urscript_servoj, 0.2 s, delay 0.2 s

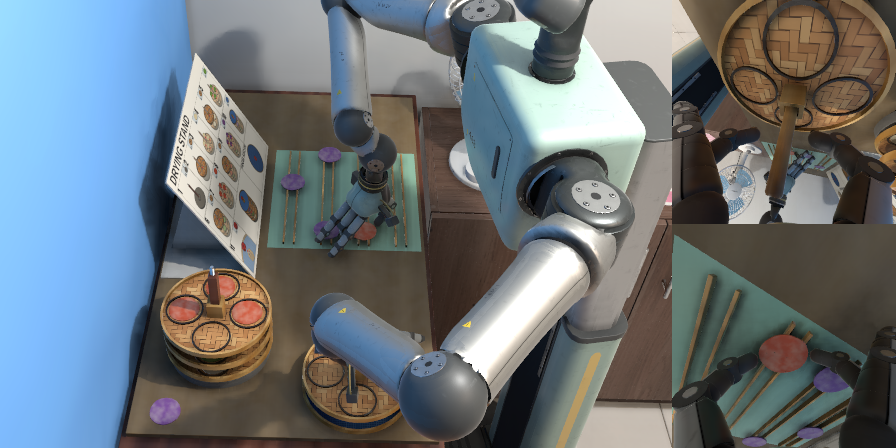R joints 74 58 -122 136 -66 -42 138, 257 -276 25, 5 -9 -100, 90 44 1, 57, tips 0 -38 135, 23 101 131, 0 36 137, -23 103 129. L joints 94 47 -124 122 -42 11 -34, 337 103 111, -28 -44 -85, 94 -28 -17, 50, tips 0 35 130, 23 -98 133, 0 -33 132, -23 -103 129. Torso joints 854. Camera 559 983 1332, -13 -69 -71, -99 16 2
servoj([1.2927, 1.0088, -2.1345, 2.3791, -1.1477, -0.7393, 2.4047]) # right
rq_move(141) # right
set_thumb([0.000, -0.038, 0.135]) # right
set_index([0.023, 0.101, 0.131]) # right
set_middle([0.000, 0.036, 0.137]) # right
set_ring([-0.023, 0.103, 0.129]) # right
servoj([1.6369, 0.8147, -2.1614, 2.1276, -0.7334, 0.1996, -0.5851]) # left
rq_move(154) # left
set_thumb([0.000, 0.035, 0.130]) # left
set_index([0.023, -0.098, 0.133]) # left
set_middle([0.000, -0.033, 0.132]) # left
set_ring([-0.023, -0.103, 0.129]) # left
set_torso([0.854])

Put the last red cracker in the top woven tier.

servoj([1.2776, 1.0150, -2.1341, 2.3618, -1.1229, -0.7470, 2.3720]) # right
rq_move(149) # right
set_thumb([0.000, -0.036, 0.132]) # right
set_index([0.023, 0.103, 0.129]) # right
set_middle([0.000, 0.035, 0.134]) # right
set_ring([-0.023, 0.103, 0.128]) # right
rq_move(153) # left
set_index([0.023, -0.102, 0.129]) # left
set_middle([0.000, -0.033, 0.131]) # left
